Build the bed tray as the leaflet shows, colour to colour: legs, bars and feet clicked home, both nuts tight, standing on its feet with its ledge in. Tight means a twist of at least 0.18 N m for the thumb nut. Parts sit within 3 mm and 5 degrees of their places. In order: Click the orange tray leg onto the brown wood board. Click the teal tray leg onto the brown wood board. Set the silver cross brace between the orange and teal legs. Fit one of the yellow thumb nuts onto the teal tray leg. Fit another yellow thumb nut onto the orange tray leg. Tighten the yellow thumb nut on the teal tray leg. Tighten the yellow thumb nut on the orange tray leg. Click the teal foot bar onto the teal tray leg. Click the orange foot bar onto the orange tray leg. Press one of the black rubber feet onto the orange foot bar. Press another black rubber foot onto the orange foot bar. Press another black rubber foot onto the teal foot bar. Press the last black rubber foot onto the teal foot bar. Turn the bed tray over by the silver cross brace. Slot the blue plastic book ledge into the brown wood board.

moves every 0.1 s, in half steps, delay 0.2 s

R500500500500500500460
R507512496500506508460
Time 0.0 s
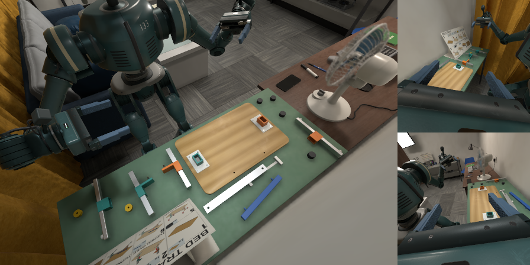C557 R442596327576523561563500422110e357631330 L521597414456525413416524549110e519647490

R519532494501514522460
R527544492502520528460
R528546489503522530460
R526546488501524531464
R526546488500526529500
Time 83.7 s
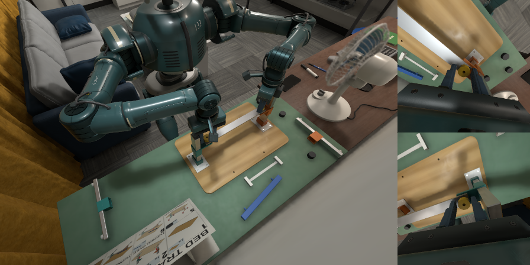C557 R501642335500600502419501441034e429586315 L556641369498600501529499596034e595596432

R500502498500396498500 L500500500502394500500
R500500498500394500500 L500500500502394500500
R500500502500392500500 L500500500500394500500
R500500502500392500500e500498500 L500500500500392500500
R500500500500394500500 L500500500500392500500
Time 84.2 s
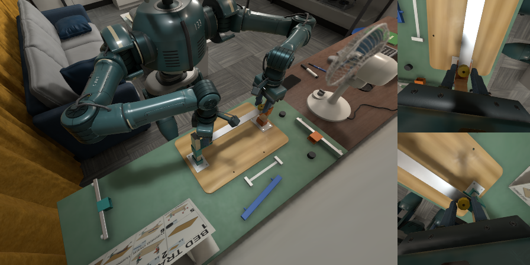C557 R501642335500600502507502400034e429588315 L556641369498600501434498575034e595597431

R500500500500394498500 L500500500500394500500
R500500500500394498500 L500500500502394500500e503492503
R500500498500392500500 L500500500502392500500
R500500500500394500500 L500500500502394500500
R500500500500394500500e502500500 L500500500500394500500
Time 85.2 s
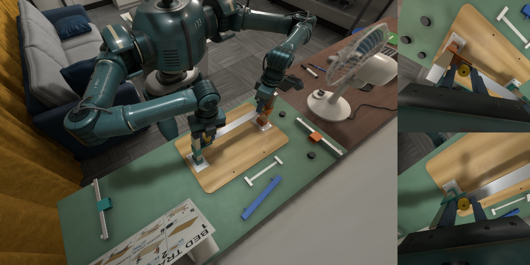C557 R501642335500600502587499549034e429591315 L556641369498600501460500408034e595595432

R500500500500392498500 L500500500500392500500
R500500500500400498500e498496500 L500500500500402500500
R500500500498440500500 L500500500500438500500
R500498500498478500500
hold
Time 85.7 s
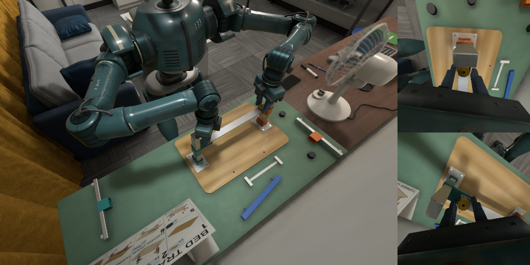C557 R501642335500600502511498599034e429591315 L556641369498600501551501414034e595596432

R500500500500500500466 L500500500500500500466
hold
L500500500
hold
R500500502500508500500 L500500500500508500500
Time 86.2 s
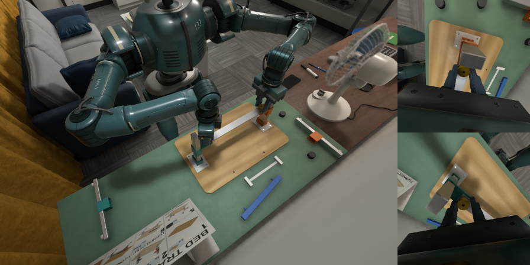C557 R501642334500600501507499600026e429591315 L556641369499600501555501416025e595596432

R500500502502546500500 L500500500500546500500
R500500502502584500500 L500500500500586500500
R500500502500604500500 L500500500500604500500e500494498
R500500502502608502500 L500500500500606500500
R500500502502606502500 L500500500498606500500
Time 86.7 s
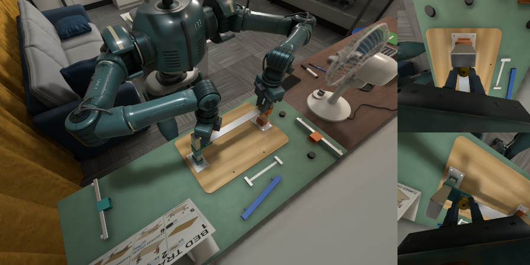C557 R501642334500600501548499588026e429590315 L556641369499600501514501401025e595596432

R500502502500606500500 L500500500498606502500
R500502502500608500500e498490500 L500500500498608500500
R500502502502608500500 L500500500498606500500
R500502502502608500500 L500500500498606500500
R500502502502606500500 L500500500498606500500
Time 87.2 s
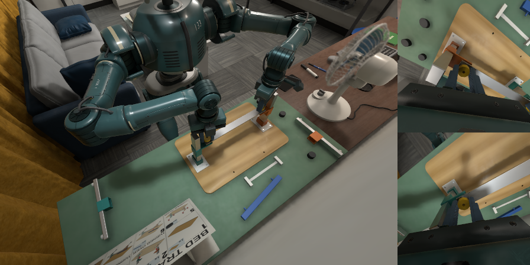C557 R501642334500600501600500506026e429589315 L556641369498600501424499435024e595596432

R500502502500606500500 L500500500498608500500e500496502
R500502502500606502500 L500500500498608500500
R500502502502606502500 L500500500498606502500
R500502502502608500500 L500500500498606502500
R500502502500608500500 L500500500498606502500
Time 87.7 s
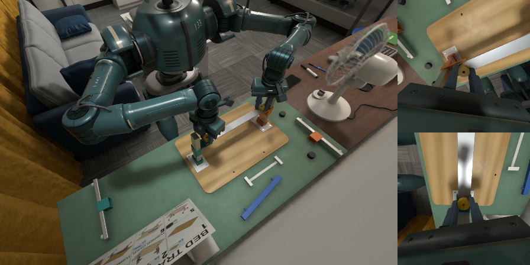C557 R501642334500600501559501419025e429588315 L556641369499600502404498529024e595596431

R500502502500608502500e500492500 L500500500498608502500
R500502502502606502500 L500500500498608502500
R500502502502606500500 L500500500498608502500
R500502502502608500500 L500500500498608502500
R500502502502608500500e500488502 L500500500498606500500
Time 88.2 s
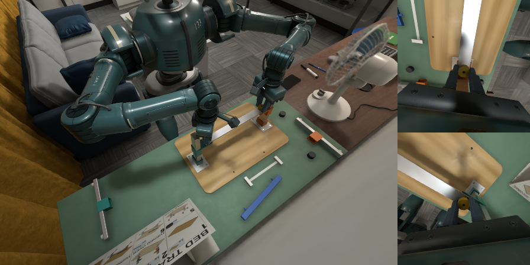C557 R501642334500600501463501407025e428587315 L556641369499600501474499596024e595597432

R500502502502608502500 L500500500498608500500e500494500
R500502502502606502500 L500500500500608500500
R500502502500608500500 L500500500498606500500
R500502502500608500500 L500500500498606502500
R500502500502608500500 L500500500498608500500
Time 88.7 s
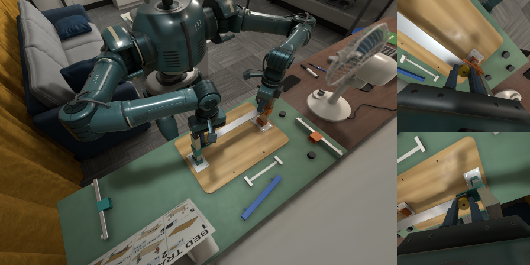C557 R501642335500600502402500482025e428585316 L556641369499600501568500574024e595597432

R500502500502608500500 L500500500498608500500
R500502500500606502500 L500500500498606502500
R500502500500598502500e502486502 L500500500498600502500
R500502500502562500500 L500500500498562502500
R500502502500524500500 L500500500500522502500
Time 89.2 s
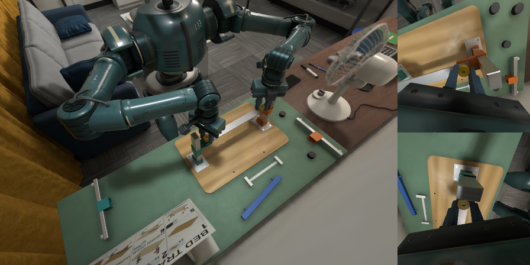C557 R501642335500600501432499573025e429583316 L556641369499600501599502483024e595597431

hold
hold
R500502500502498500515 L500500500498500500514
R500502500502498500509 L500500500500500500510
R500500500 L500500500500500502500
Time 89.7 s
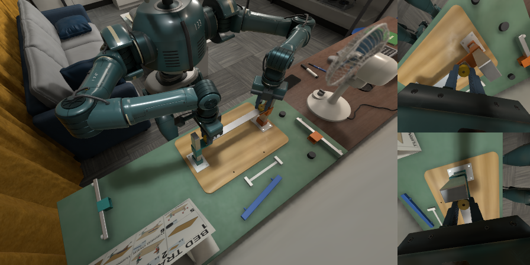C557 R501642335500600501448499585025e428582316 L556641369499600501594502465025e595597432

hold
R500498500500492500500 L500500500500492500500
R500498500500454500500 L500500500500454500500
R500500500500416500500 L498500500502416500500
R500500500498398500500 L500500500502398500500e500496498
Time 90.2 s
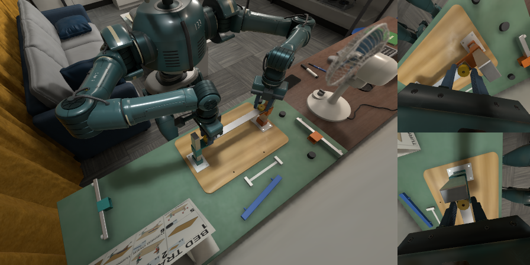C557 R501642335500600502442498581034e428583316 L556641369498600501596502471034e595598432

R500500500498392498500 L500500500500392500500
R500500500500392498500 L500498500500392500500
R500500500500392500500 L500500500500392500500
R500500498500394500500 L500500500502394500500
R500500500500394500500 L500500500502394502500e500494500
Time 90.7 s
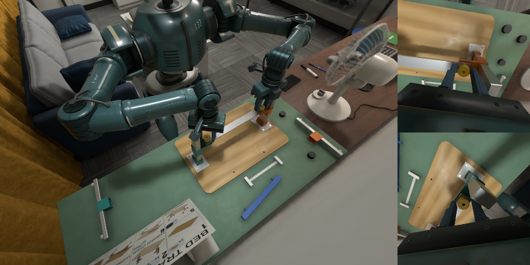C557 R501642335500600502400500498034e428585315 L556641369498600501578501563034e595597431

R500502500500394498500 L500500500500394500500
R500502500500392498500 L500500500500392500500
R500500500500392500500 L500500500500392500500
R500498500500394500500 L500500500502392500500
R500500500500394498500 L500500500502394500500
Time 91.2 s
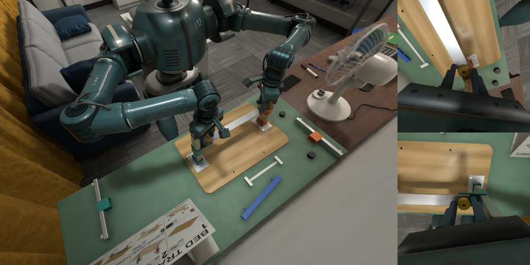C557 R501642335500600502449502414034e429587315 L556641369498600501488499599034e595597432

R500500500500392498500e498500500 L500500500500394500500e500494502
R500500500500392498500 L500500500500392500500
R500500500500394500500 L500500500502394500500
R500500500500394500500 L500500500502394500500
R500500500500394498500 L500500500500394500500
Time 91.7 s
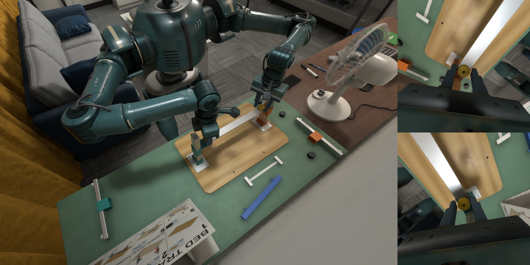C557 R501642335500600502546502411034e428588315 L556641369498600501410498543034e595596432

R500500500500394498500 L500500500500394500500
R500500500498394500500 L500500500502392500500
R500500500498394500500e502498500 L500500500502394500500e502494502
R500500500500394500500 L500500500500394500500
R500500500500394500500 L500500500500394500500
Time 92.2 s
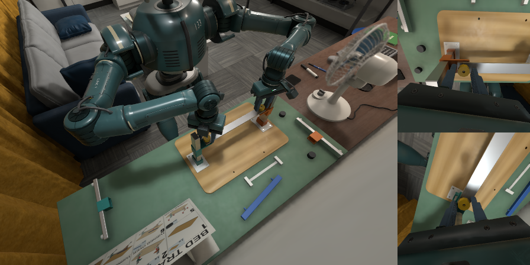C557 R501642335500600501600500491034e429590315 L556641369498600501416499446034e595596432

R500502500500392498500 L500500500502392500500
R500500500500394498500 L500500500502394500500
R500500500500394500500 L498500500502394500500
R500500500500392500500 L500500500500394500500e500492500
R500500500500400500500e500498500 L500500500500402500500
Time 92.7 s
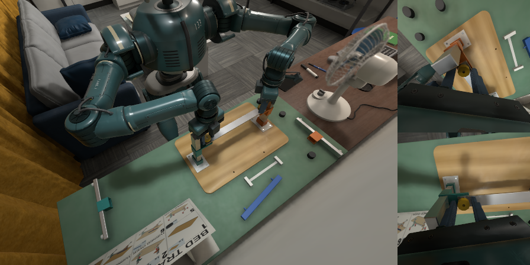C557 R501642335500600502561498579034e429591315 L556641369498600501501501400034e595596432

R500500500500438500500 L500500500500438500500
hold
L500500500500496500500
R500500500500500500466 L500500500500500500466
hold
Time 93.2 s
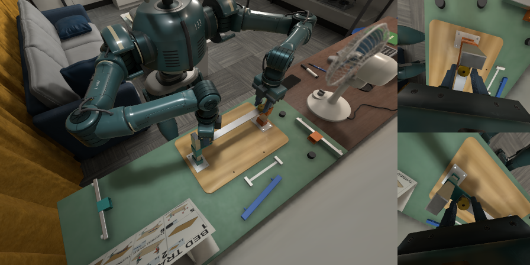C557 R501642335500600502507498600034e429591315 L556641369498600501555501417034e595595432

hold
hold
R500500500500508500500 L500500500500508500500
R500500500500546500500 L500500500500544500500
R500500500500584500500 L500500500500584500500
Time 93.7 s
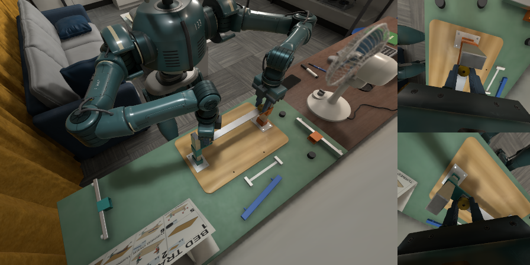C557 R501642335500600502508498600026e429591315 L556641369499600501554501416025e595595432

R500500502500602502500 L500500500500604500500
R500500502500606502500 L500500500500606500500
R500500502500608500500e498488500 L500500500498608500500
R500500502500608500500 L500500500498608500500
R500500502502606502500 L500500500498606500500
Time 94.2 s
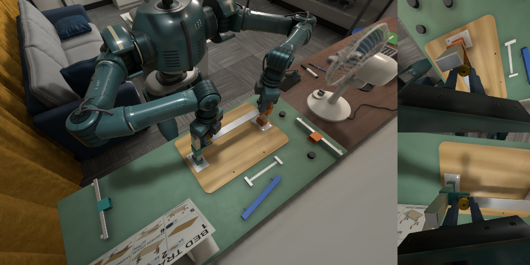C557 R501642334500600502579499562026e429590315 L556641369498600501475501403025e595596432

R500500502502606502500 L500500500498606500500
R500500502500608500500 L500500500498608500500e500498502
R500500502500608500500 L500500500498608500500
R500500502500606502500 L500500500498606502500
R500500502500608502500 L500500500498608502500
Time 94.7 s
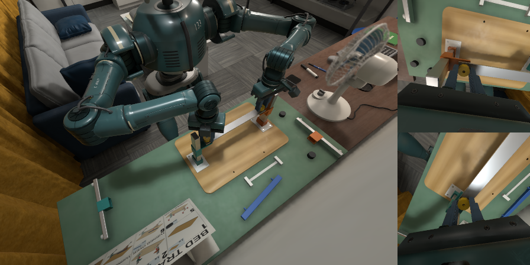C557 R501642334500600501594500467026e428589315 L556641369499600501405499469025e595596432

R500500502502608500500 L500500500498608500500
R500500502502606500500e498492500 L500500500498606500500
R500500502502606502500 L500500500498606502500
R500500502502606502500 L500500500500608502500
R500500502502606502500 L498500500500608500500e500498498
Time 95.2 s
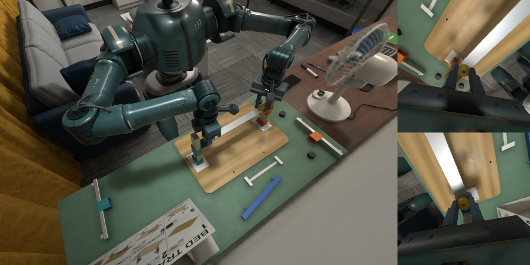C557 R501642335500600501522501402026e428588315 L556641369499600501423498564025e595597432

R500500502502608502500 L498500500498608500500
R500500502500608500500 L498500500498608500500
R500500502500606500500e498492500 L500500500500606500500
R500500500502608500500 L500502500500608500500
R500500500502608500500 L500502500498608500500
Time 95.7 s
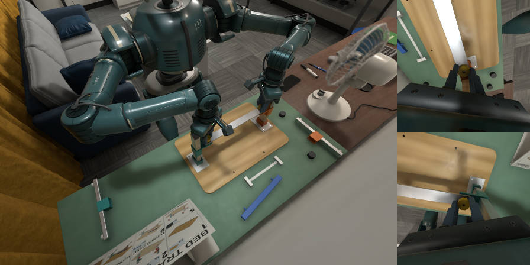C557 R501642335500600501429501429026e428586315 L556641369498600501514500599025e595597432

R500500502502606500500 L500502500498606500500e500498502
R500500502502606502500 L500502500500606500500
R500502502502608502500e502490502 L500500500500608500500
R500500500500608500500 L500500500498606500500
R500502500500606500500 L500500500498606500500
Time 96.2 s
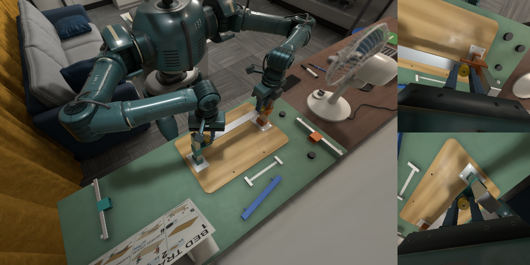C557 R501642335500600502403500523026e428584315 L556641369498600501591501541024e595597432

R500502500502600500500 L500500500498600500500
R500500502500562502500 L500500500498562500500
R500500502500522502500 L500500500500522500500
hold
hold
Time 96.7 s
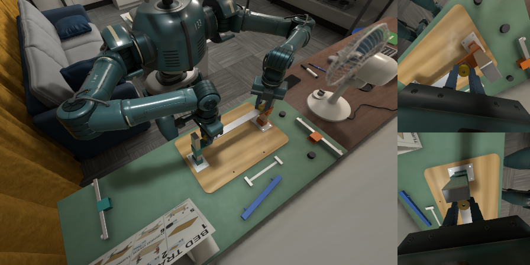C557 R501642335500600501446499584026e429583316 L556641369498600501594502465024e595598431

R500500502502500500514 L500500500500500500514
R500500502502500500508 L500500500500500500510
hold
R500500500500498500500
R500500498
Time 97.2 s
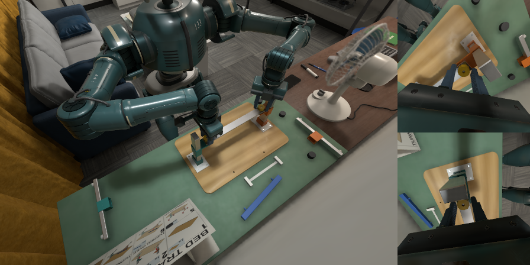C557 R501642335500600502447498585034e429583316 L556641369499600501594502465034e595598431

R500498498
R500498500500476500500 L500498500500478500500
R500498500500434500500 L500498500500436500500e500494500
R500500500500404500500 L500500500500406500500
R500500500500394498500 L500500500500398500500
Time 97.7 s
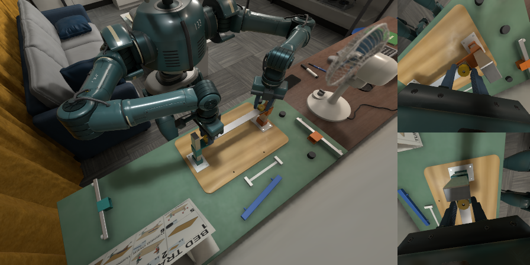C557 R501642335500600502429499570034e428584316 L556641369498600501599502487034e595597431

R500500500500394498500e500502500 L500500500500400500500
R500500500500394500500 L500500500502400500500
R500500500498392500500 L500500500502398502500
R500500500500392498500 L500500500500398500500e500492500
R500500500500394498500 L500500500500398500500
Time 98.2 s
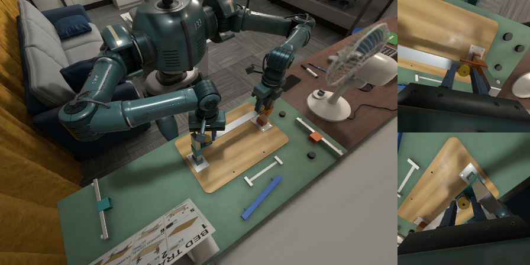C557 R501642335500600502403500477034e429585315 L556641369498600501568500574034e595597431

R500500498500394498500 L500498500500398500500
R500500500500394500500 L500500500502398500500
R500500500500394500500e500498500 L500502500502398500500
R500502500500392498500 L500500500500396500500
R500500500500394498500 L500500502500398500500
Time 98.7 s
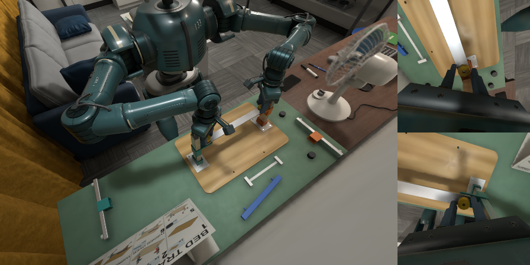C557 R501642335500600502467502405034e429587315 L556641369498600501478498598034e595596431

R500500500500394500500 L500500500500398500500
R500500500500394500500 L500500500502398500500
R500500500500394498500 L500500500502398500500e500492498
R500500500500394498500 L500500500500398500500
R500500500498392498500 L500500500500398500500
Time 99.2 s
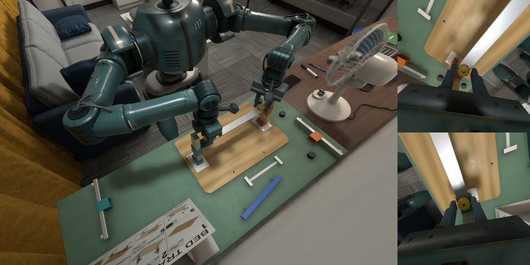C557 R501642335500600502570501429034e428589315 L556641369498600501404498528034e595596432

R500500500498394500500 L500500500500400500500
R500500500500392500500e500498500 L500500500502398500500
R500500500500394500500 L500500500502398500500
R500500500500394500500 L500500500500398500500
R500500500500394500500 L500500500500398500500
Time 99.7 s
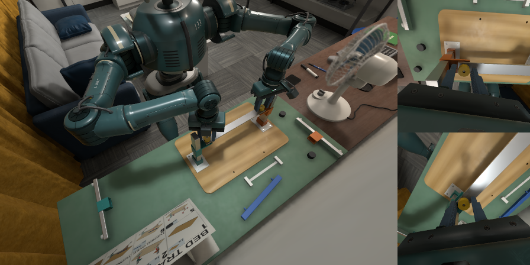C557 R501642335500600501599500512034e429590315 L556641369498600501417499445034e595596432

R500500500500394498500 L500500500502398500500
R500500500500394498500 L500500500502398500500e500492498
R500500500500392500500 L498500500500420500500
R500500500500394500500 L500500500500462500500
R500500500500418500500
